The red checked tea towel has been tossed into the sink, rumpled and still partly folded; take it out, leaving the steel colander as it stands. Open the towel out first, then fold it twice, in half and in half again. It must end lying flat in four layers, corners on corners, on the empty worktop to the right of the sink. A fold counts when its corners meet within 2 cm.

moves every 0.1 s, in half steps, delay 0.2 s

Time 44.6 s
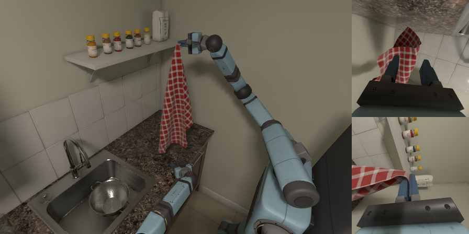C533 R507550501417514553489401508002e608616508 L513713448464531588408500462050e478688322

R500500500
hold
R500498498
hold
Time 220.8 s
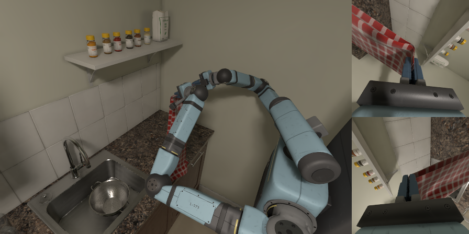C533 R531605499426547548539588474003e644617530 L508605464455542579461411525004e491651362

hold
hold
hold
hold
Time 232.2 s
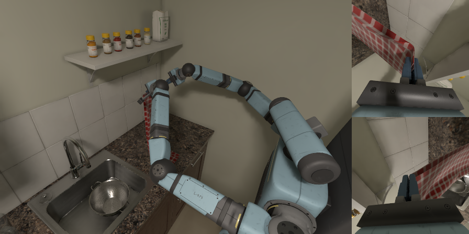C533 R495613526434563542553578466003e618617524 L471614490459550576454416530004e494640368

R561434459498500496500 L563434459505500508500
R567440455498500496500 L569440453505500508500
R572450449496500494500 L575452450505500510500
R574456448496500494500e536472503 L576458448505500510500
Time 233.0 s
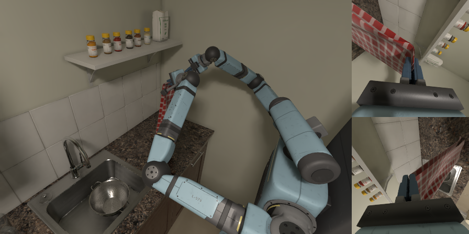C533 R525590506439569539558572462003e633606525 L502590470453537580465409522004e489633361

R569500453491500487500 L569500455505500508500
R565518455489500483500 L567518459504500506500
R563526457489500481500 L565528461502500504500
R563528457489500481500 L563530461502500504500
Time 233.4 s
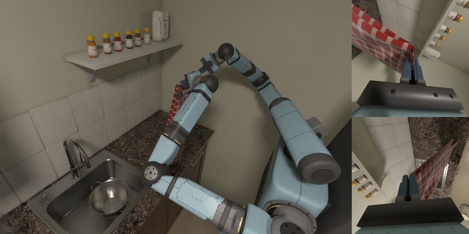C533 R540589496445576535564565458003e639604526 L517590459451531581470406518004e488633359

R561532457489500481500e520500505 L561532461502500504500
R555538462489500481500e528492502 L556538466500500504500
R538552473486498479500e528494502 L540552477
R521566486484498477500e514508503 L523568490500502502500
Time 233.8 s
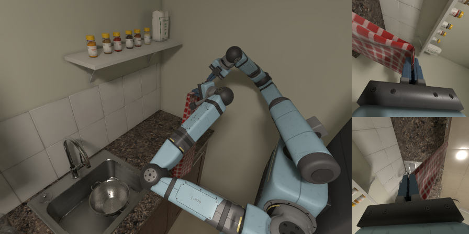C533 R553596487456586528572552453003e644604527 L531597451450528582473405517004e488636359

R508578497484500475500e503524508 L508578499
R500584500484500475500e495530508 L500584502500500500500
R500582500484500475500e493530509 L500584502
R504580500484500475500e490530507 L506582502
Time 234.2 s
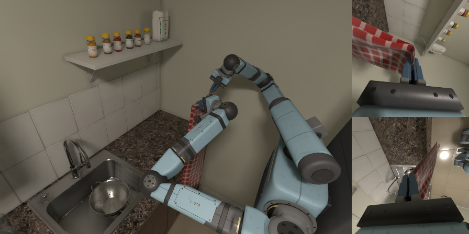C533 R556612485472595517580533449003e645608528 L534613449450528582474405516004e487646356

R506578500486500475500e493534509 L506582502
R504574502486500477500e492530507 L504578500
R500560502489500483500 L502562500
R500540500491500489500 L502542502
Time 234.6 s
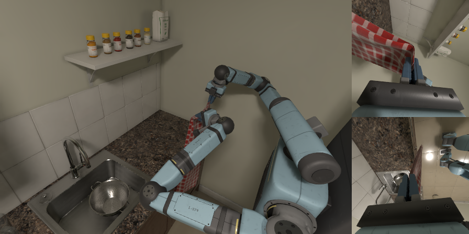C533 R557630485490599506584512447003e644615530 L535631449450528582474405516004e487657353

R502520498 L502520500
R502504500500500498500
hold
hold
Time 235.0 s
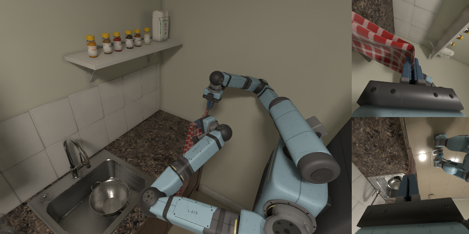C533 R557635485496600502584505446003e643617530 L535637450450528582474405516004e487661352

hold
hold
hold
hold
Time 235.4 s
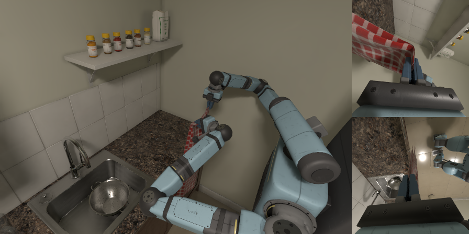C533 R556635486496600503584505446003e643617530 L535637450450528582474405517004e487661352

hold
hold
hold
hold
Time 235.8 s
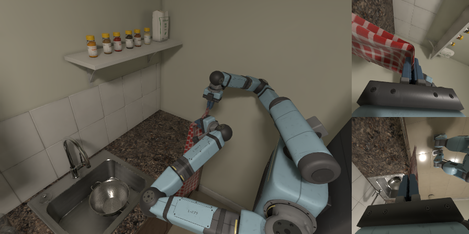C533 R556635485496600503584505446003e643617530 L535637450450528582474405517004e487661352

hold
hold
hold
hold
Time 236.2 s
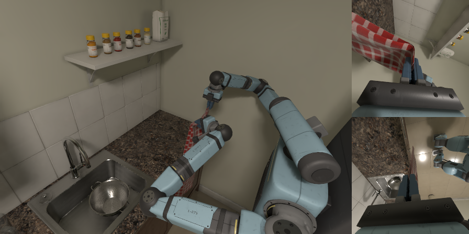C533 R557635485496600503584505446003e643617530 L535637450450528582474405517004e487661352

hold
hold
hold
hold
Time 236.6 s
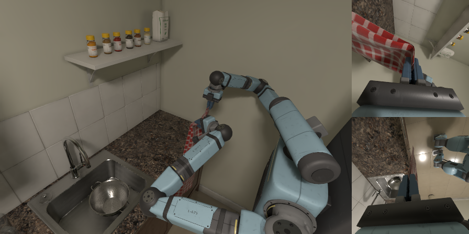C533 R557635485496600503584505446003e643617530 L535637450450528582474405517004e487661352

hold
hold
hold
hold
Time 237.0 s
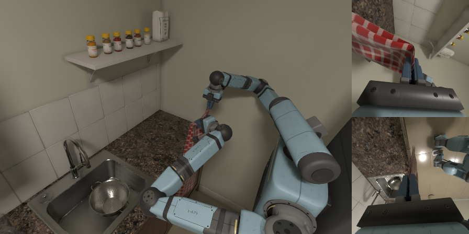C533 R557635485496600503584505446003e643617530 L535637450450528582474405517004e487661352

hold
hold
hold
hold
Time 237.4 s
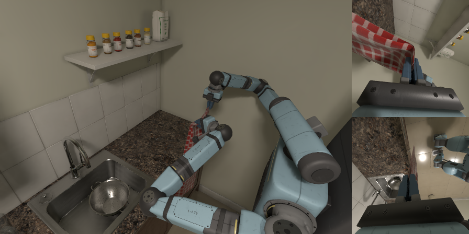C533 R557635485496600503584505446003e643617530 L535637450450528582474405517004e487661352

hold
hold
hold
hold
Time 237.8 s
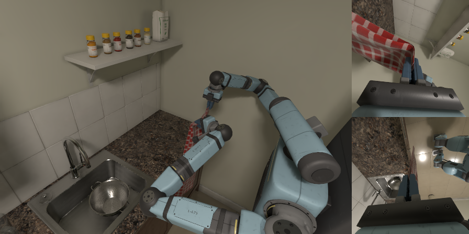C533 R557635485496600503584505446003e643617530 L535637450450528582474405517004e487661352

hold
hold
hold
R498500500 L498500502
